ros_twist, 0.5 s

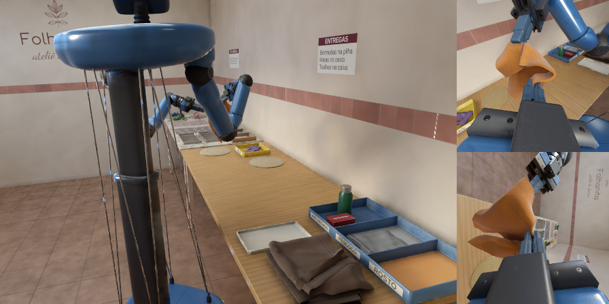R 602 -101 496, 39 79 -48, 21 43 88, 6. L 574 11 440, 5 -96 -28, -94 5 -33, 3. Base. Camera -1156 -808 720, 90 35 -28, 35 -94 -4

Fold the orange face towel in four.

right_twist: {linear: {x: 0.003, y: -0.002, z: -0.031}, angular: {x: -0.02, y: 0.02, z: -0.15}}
right_gripper: {position: 0.007}
left_twist: {linear: {x: 0.027, y: 0.053, z: 0.052}, angular: {x: 0.44, y: -0.30, z: 0.25}}
left_gripper: {position: 0.000}
cmd_vel: {linear: {x: 0.000, y: 0.000}, angular: {z: 0.000}}
